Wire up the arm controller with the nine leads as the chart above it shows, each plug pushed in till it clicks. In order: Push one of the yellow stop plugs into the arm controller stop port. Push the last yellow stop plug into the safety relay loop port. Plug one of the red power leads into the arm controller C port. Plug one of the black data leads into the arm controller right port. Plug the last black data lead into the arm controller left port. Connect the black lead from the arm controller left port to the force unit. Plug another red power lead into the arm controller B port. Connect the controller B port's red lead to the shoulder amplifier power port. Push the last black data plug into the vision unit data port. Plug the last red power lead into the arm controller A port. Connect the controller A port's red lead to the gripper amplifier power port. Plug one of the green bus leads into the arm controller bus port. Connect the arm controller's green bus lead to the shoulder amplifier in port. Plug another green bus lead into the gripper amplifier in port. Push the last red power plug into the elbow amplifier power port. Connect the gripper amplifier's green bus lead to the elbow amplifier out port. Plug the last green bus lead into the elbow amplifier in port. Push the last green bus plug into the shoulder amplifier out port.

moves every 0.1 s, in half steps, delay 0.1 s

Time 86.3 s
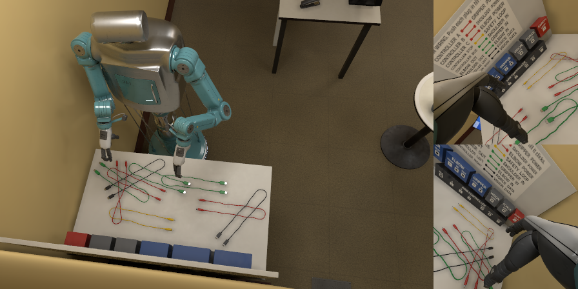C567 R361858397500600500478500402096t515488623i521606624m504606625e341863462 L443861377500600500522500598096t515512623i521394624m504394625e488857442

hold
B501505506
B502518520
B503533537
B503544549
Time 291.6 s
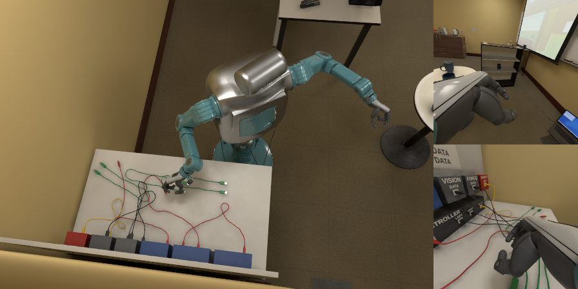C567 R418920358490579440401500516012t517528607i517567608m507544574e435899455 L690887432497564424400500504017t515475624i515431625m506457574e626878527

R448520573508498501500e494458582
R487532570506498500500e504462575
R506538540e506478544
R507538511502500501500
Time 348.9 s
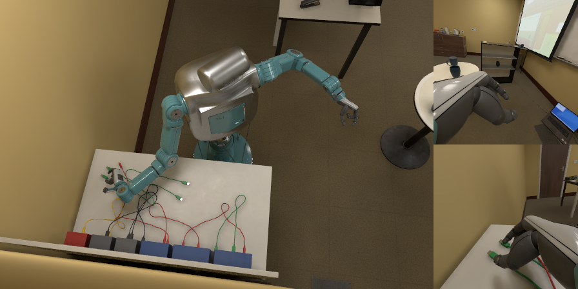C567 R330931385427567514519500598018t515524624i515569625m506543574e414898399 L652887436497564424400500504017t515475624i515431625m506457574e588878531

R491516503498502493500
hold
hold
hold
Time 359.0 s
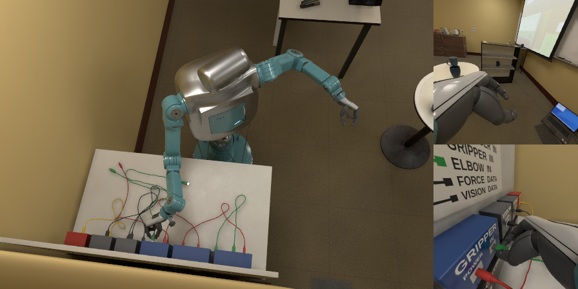C567 R406901300491574433401497510001t516536623i516560626m507545563e425898395 L652887436497564424400500504017t515475624i515431625m506457574e588878531

R501500496500504500500t503514495i503483494
R503500492500510500500m500500499
R502500488500510500500t503516494i503480492
R501498485500506500500t504520492i503477490m500499501
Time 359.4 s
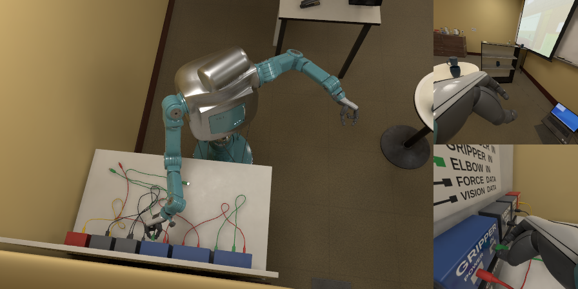C567 R406901299488574434401497515003t516535623i516561626m507546562e427897393 L652887436497564423400500504017t515475624i515431625m506457574e588878531

R501498485500504500500t504524490i504474488
R501500485t506527488i506471486
R499500483t506530486i506468484
R500500481t507532484i507466482
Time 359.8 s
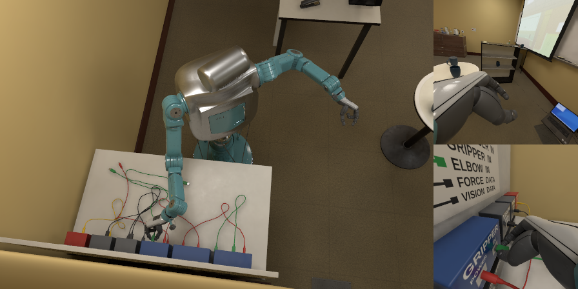C567 R406901298486574434402497517002t514536623i516560625m507545563e428896391 L652886437497564423400500504017t515475624i515431625m506457574e588878531

R499500478
R501500479
R502498482
R504498482t506531485
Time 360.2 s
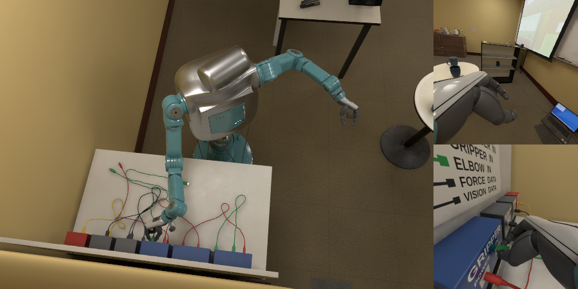C567 R406901297486574435402497518001t513537623i515560626m507545563e428895390 L652886437497564423400500504017t515475624i515431625m506457574e588878531

R502500488
R499504497
R499506502
R501504504
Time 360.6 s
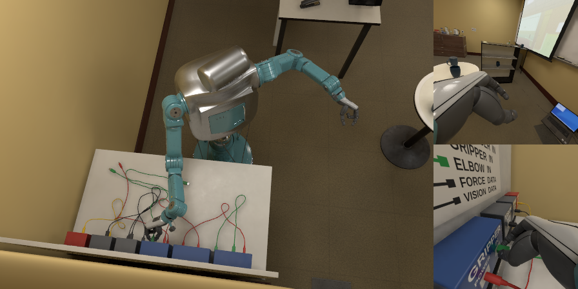C567 R406901297486574434402497517001t513537623i515560626m507545563e428896391 L652886436497564423400500504017t515475624i515431625m506457574e588878531

hold
hold
hold
Lt500501500i500499500
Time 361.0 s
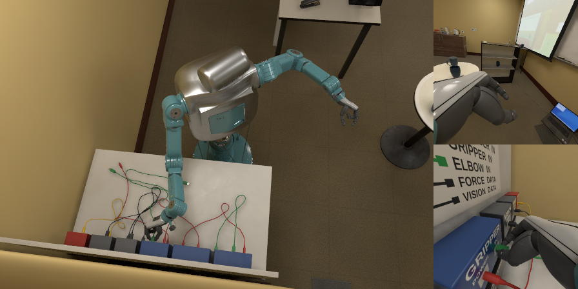C567 R406901297486574434402497517001t514536623i515560626m507545563e428896391 L652887436497564424400500504017t515475624i515431625m506457574e588878531

Lt500506501i499493501
Lt500518502i499480502
Lt500528501i500470500
Lt501531498i501472497
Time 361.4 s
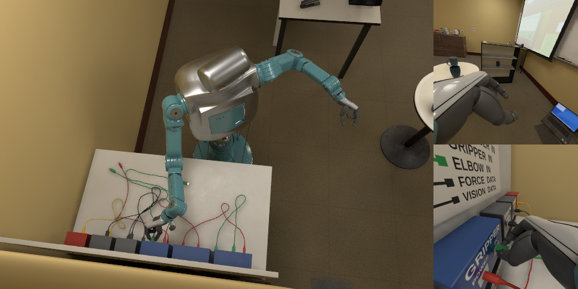C567 R406901297486574434402497517001t514536623i515560626m507545563e428896391 L652887436497564424400500504033t515486626i514418627m506456574e588878531

Li501483496
Lt500511497
Rt504531485
hold
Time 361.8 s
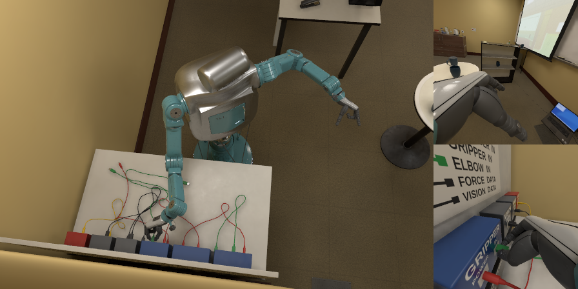C567 R406901297486574434402497517001t514536623i515560626m507545563e428896391 L652887436497564424400500504068t516511623i515399625m506456574e588878531

hold
hold
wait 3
Rt502525489i505471487 L482508484502508501500t500493501i500501500
Rt501510497i502488497 L461516466504516499500t500487501i500507500
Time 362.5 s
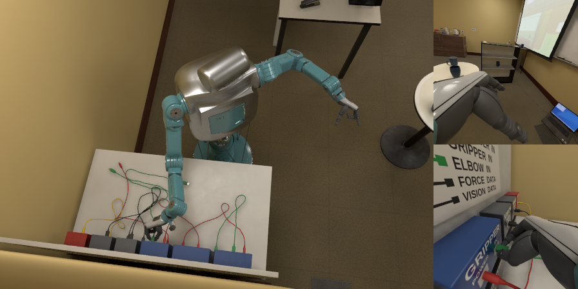C567 R406901297486574434402497517001t514536623i516560626m507545563e428896391 L651887435495565424400499506068t515511623i515400625m506456574e589878531

Rt500499500i499500500 L441524449507524498500t500485500i500510500
Rt500499500i499501500 L428532438509532499500t500487494
Rt500498499i499501499 L420536429509538497500t500487487i500509491e530482485
R501500503t500498499i500502499 L417536426509542497500t500488484i500511484
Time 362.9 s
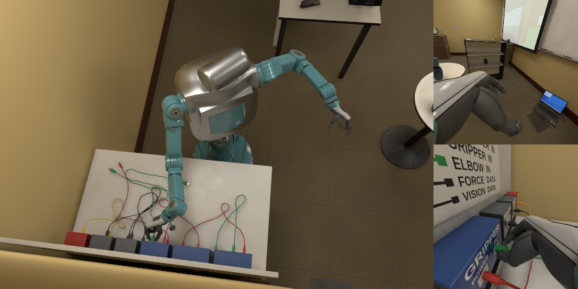C567 R406901297486574434402497517005t514534623i515563626m507545563e428896391 L636894422480569431404500527043t516492619i515412624m506456574e593876528

R503492524t500495500i500504499m500500501e489510513 L415536425512544496500t501490487i501511483
R507480549498498499500t500491501i500508499m500499505e485520531 L413536425512544496500t501488493i501509489
R520466574489492501500i500506500m500499504e482536559 L412536424510544495500t501490497i501510496
R533460589478484503500t501495501i500503500m500498508 L413538425509544492500t500495499i501510499
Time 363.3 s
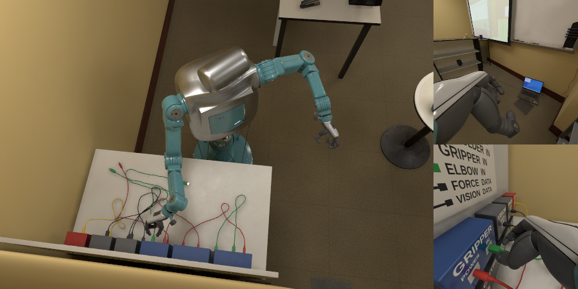C567 R408897307488571431401497514015t514527624i515569625m507544566e425900398 L616902407463576446418500557022t517478606i516426608m506456574e604870519

R560466585474478502500t501498501m499500506 L415538425509542492500t500499500i501505500e539498422
R585474573477474501500m499500506 L417536428507540492500i500504500e517528417
R604488556479470499500m500500502 L424532432506536494500i500502500e501546420
R613498542482468498500m500500502 L432528439504530493500t500498500
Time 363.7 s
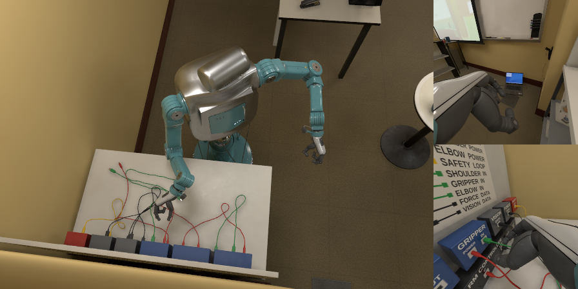C567 R425891322502558419400498496017t515525624i515570625m506543573e425908415 L599910392454581463437500578017t517477606i517432608m506456574e609874502

R618504531484468497500e497510533 L446520453502524494500t501496500
R621506524489468496500e490502516 L461514466501516496500t500498499i500502499
R618512518493468496500e505502510 L479508482t500494498i501507497m500500498
R620512515495468496500e515502501 L494502494500502500500t500500499i500501500m500500501
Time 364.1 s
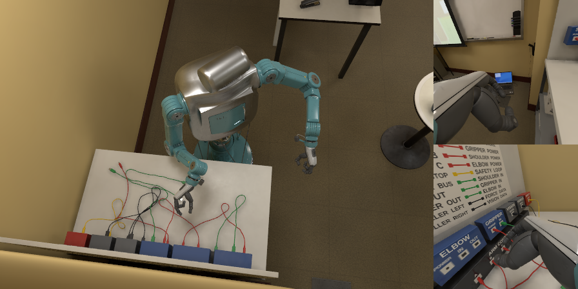C567 R451893328522551417404499474017t515525625i515570625m506543574e426910420 L590914385453583471447500585013t517474606i518435607m506457574e607880493

R620514513499468497500e510496482 Lt501495499i501504499m500500499
R619512510503468499500e517494474 Lt500501501i499496502m500500501
R609512509506472500500e519490462
R596510509508478503500e523490461 Lt500502501m500500501
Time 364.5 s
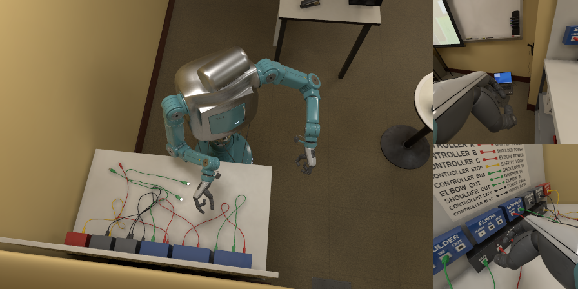C567 R477895331540551424411500454017t515525625i515570625m506543574e430909415 L590914385452583471448500585011t517472606i517435607m506457574e607880492

R574508506509482505500e522488461
R556506504511486506500e516486463
R529502501e508490475
R508500501
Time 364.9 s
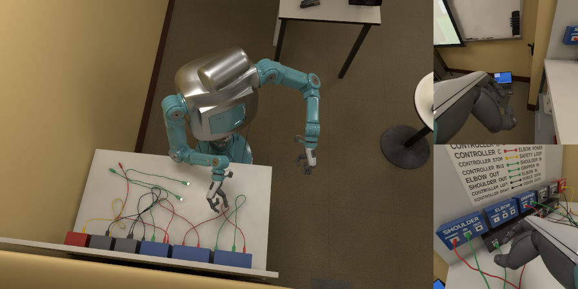C567 R489897332544557431416500446017t515525625i515570625m506543574e434906408 L590914385452583471448500585013t517473606i517433608m506457574e607880493

hold
hold
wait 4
L501500503
hold
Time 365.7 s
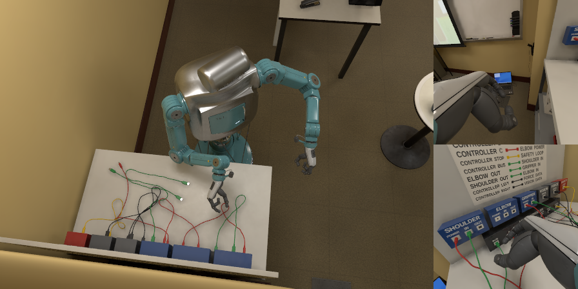C567 R489897332545557431416500445017t515525625i515570625m506543574e433906408 L590914385452583471448500585013t517473606i517433608m506457574e607880493

L500500500
hold
B500500497
B499499490
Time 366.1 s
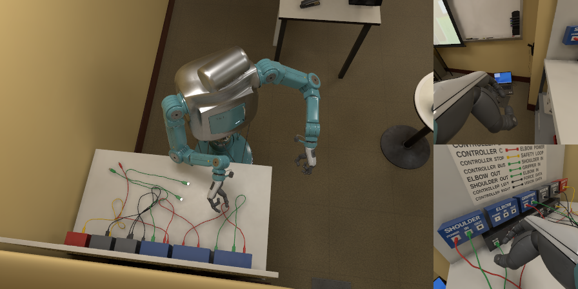C567 R489897332544557431416500446017t515525625i515570625m506543574e433906408 L590914385452583471448500585013t517473606i517433608m506457574e607880492

B497498479
B495496467
B493495456
B492494447
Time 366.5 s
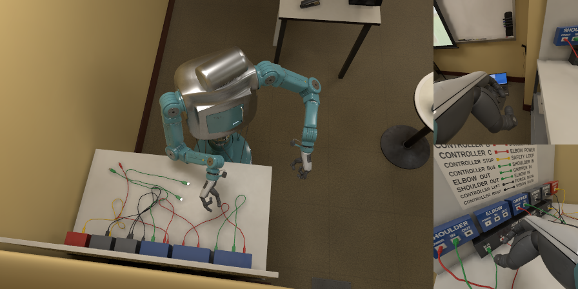C567 R473897334538557427411500454017t515525625i515570625m506543574e425906415 L579914376450583476456500590013t517473606i517433608m506457574e606880482

B491493440
B490492434
B490492428
B489492425
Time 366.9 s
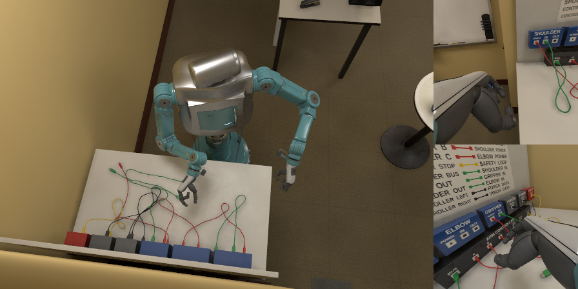C567 R441897342522557421404500473017t515525625i515570625m506543574e410906431 L553914362446583486475500597013t517473606i517433608m506457574e601880460

B488492424
B488492424
B489492425
B490492429
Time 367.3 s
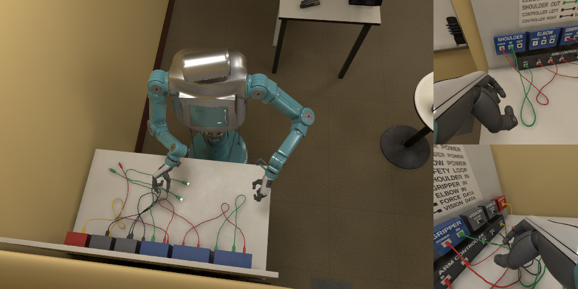C567 R407897360503557418400500496017t515525625i515570625m506543574e398906454 L520914353444583499499500600013t517473606i517433608m506457574e590880437

B491493435
B492493442
B493494450
B494495460
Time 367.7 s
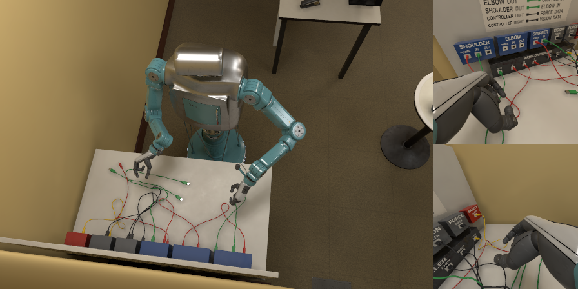C567 R383897379488557419401500514017t515525625i515570625m506543574e392906473 L494914351445583510517500599013t517473606i517433608m506457574e578880421

B495497470
B497498481
B499499491
B500499493
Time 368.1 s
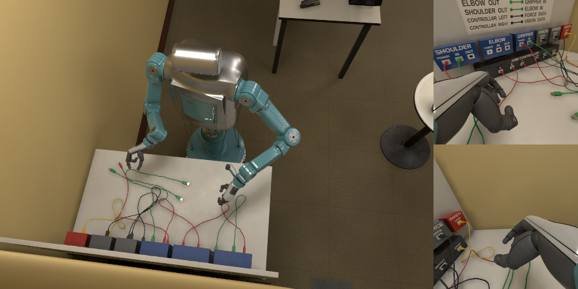C567 R376897386483557420402500521017t515525625i515570625m506543574e390906480 L484914352446583513524500597013t517473606i517433608m506457574e573880416

B500497486
B500495475
B499493463
B499492453
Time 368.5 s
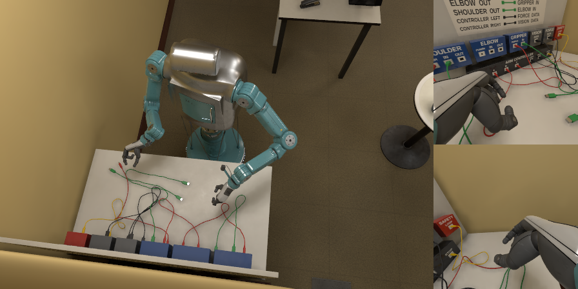C567 R367897394477557421404500528017t515525625i515570625m506543574e388906486 L473914352447583517531500595013t517473606i517433608m506457574e565880410

B498490444
B498488437
B498487432
B498487427
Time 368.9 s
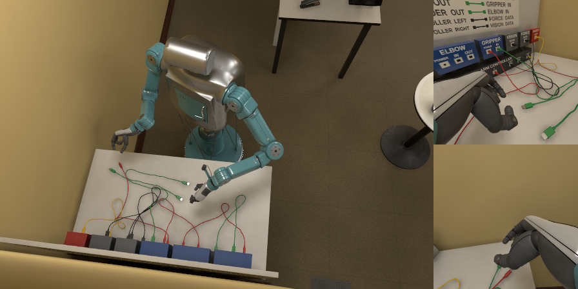C567 R347897419463557427411500546017t515525625i515570625m506543574e385906505 L443914357451583527548500588013t517473606i517433608m506457574e545880396

B498487424
B498486424
B498486425
B498487427
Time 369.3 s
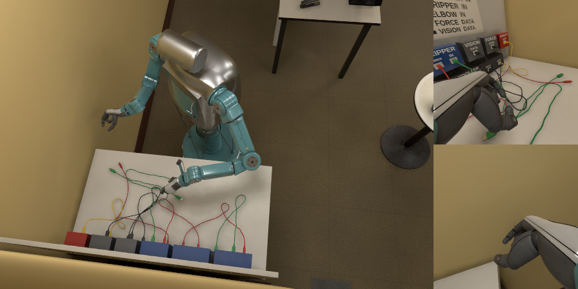C567 R329897453447557438424500565017t515525625i515570625m506543574e387906528 L408914371459583538567500574013t517473606i517433608m506457574e516880385

B498488431
B498488436
B499490444
B499491452
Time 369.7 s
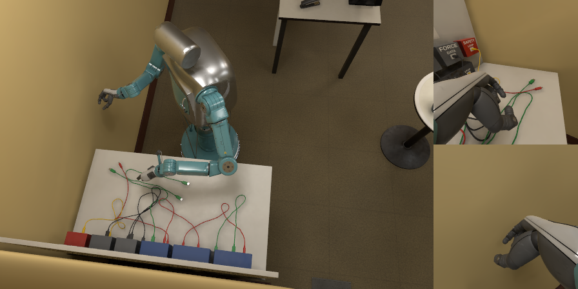C567 R321897485435557449439500579017t515525625i515570625m506543574e392906547 L382914389467583545581500559013t517473606i517433608m506457574e491880381

B499493462
B499495472
B500497483
hold
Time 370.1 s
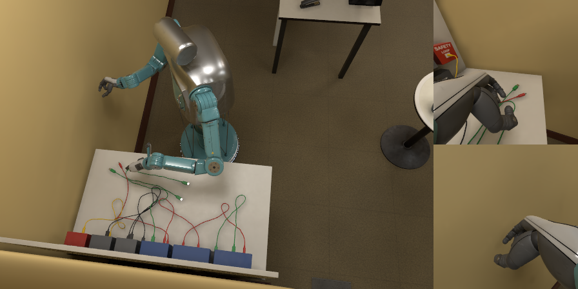C567 R320897500431557456446500584017t515525625i515570625m506543574e396906556 L371914399471583548586500551013t517473606i517433608m506457574e479880381

hold
hold
hold
hold
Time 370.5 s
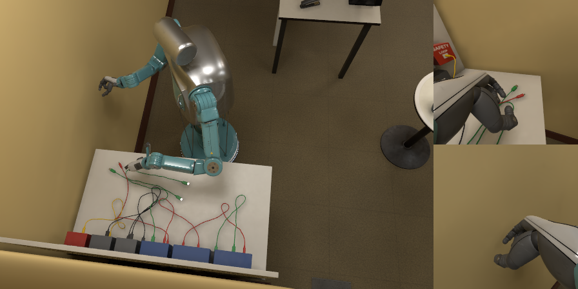C567 R320897500431557456446500584017t515525625i515570625m506543574e396906555 L371914399471583548586500552013t517473606i517433608m506457574e479880381

hold
hold
L479508495
L453516489
L427526484500498500500
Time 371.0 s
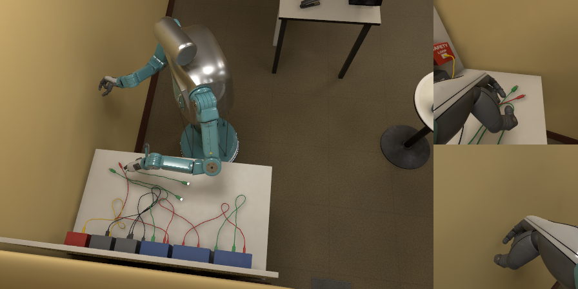C567 R320897500431557456446500584017t515525625i515570625m506543574e396906555 L367915398471583548586500551013t517473606i517433608m506457574e474882382

L413534483
L415542490500498500500
L429544497
L454544506
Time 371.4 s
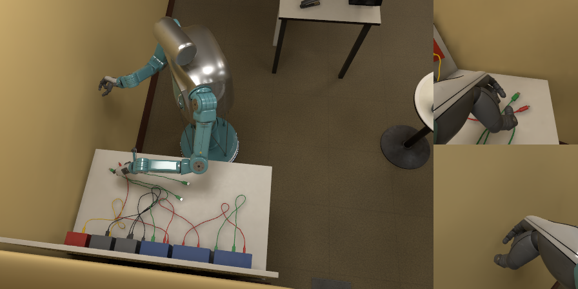C567 R320897500431557456446500584017t515525625i515570625m506543574e396906555 L349924396471583548585499552013t517473606i517433608m506457574e457887388

L476538509
L491522508
hold
hold
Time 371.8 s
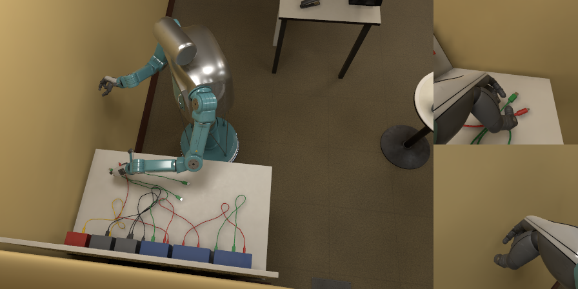C567 R320897500431557456446500584017t515525625i515570625m506543574e396906555 L346929397471583548585500552013t517473606i517433608m506457574e454889391

hold
L490506516
L481514532
L478530533
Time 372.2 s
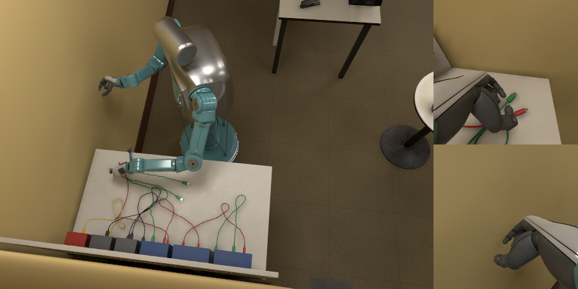C567 R320897500431557456446500584017t515525625i515570625m506543574e396906556 L344930400471583548585500553013t517473606i517433608m506457574e452890393

L483542526
L490548516
L496546505
L499540502
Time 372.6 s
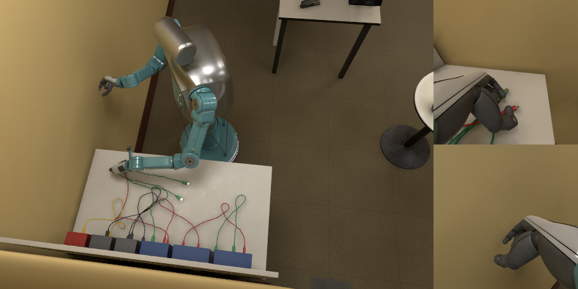C567 R320897500431557456446500584017t515525625i515570625m506543574e396906556 L342940404471583548585500552013t517473606i517433608m506457574e449893398

L500534500
L500528500
L501522498498498499500
hold
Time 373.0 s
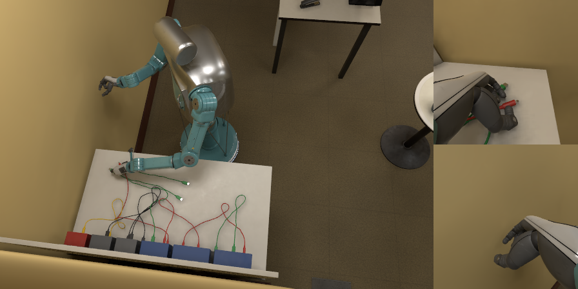C567 R320897500431557456446500584017t515525625i515570625m506543574e396906556 L341943404469583547585502553012t517473606i518435607m506457574e448894399

L504520501
hold
Li499497502
L504516501i499498501
L504502501t500498499i499501500m500500499
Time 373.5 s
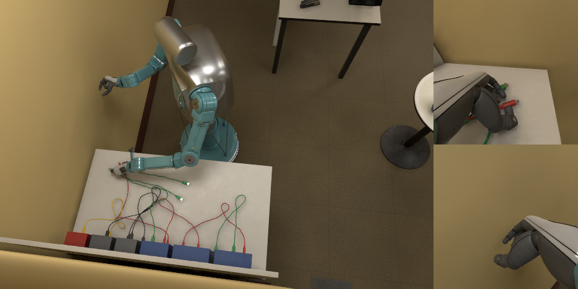C567 R320897500431557456446500584017t515525625i515570625m506543574e396906556 L341944404468583546585503553012t517473606i518435607m506457574e449895399

L503486503t500495498i500503499m500500497
L496480513t501492498i501506498
L492484525503498499500t500501501i500499501m500500501
L495504521
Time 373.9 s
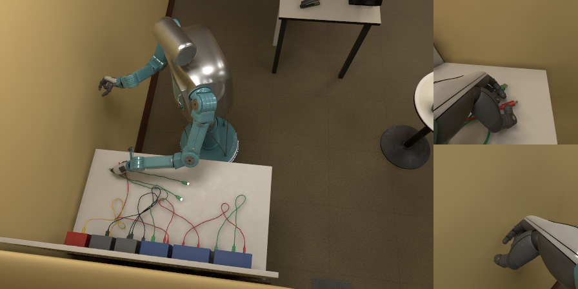C567 R320897500431557456446500584017t515525625i515570625m506543574e396906556 L341941406470583547585500553005t518467604i518438606m506457571e449895400

L496518511
L499522502
L500518500
L501510498
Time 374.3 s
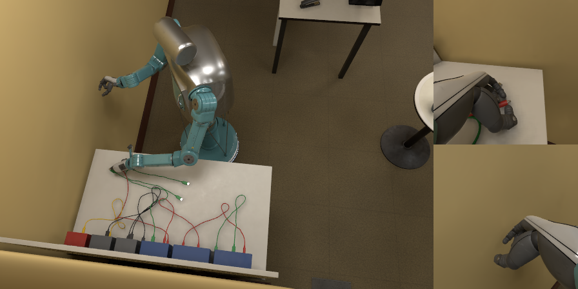C567 R320897500431557456446500584017t515525625i515570625m506543574e396906556 L340944408470583547584500554011t517472606i518435608m506457573e448896402

L503508497
L504508495m500500502
L503508491
L502508488
